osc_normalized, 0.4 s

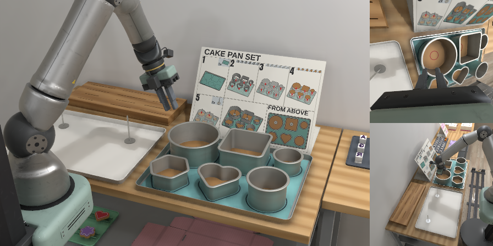R 513 -154 1004, -3 -37 -93, -9 -93 37, 20. Base. Camera -776 -733 1736, 81 33 -49, 36 -93 -3

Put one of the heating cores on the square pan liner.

[0.003, 0.118, -0.026, 0.086, -0.004, 0.022, 0.56, 0.000, 0.000, 0.000]
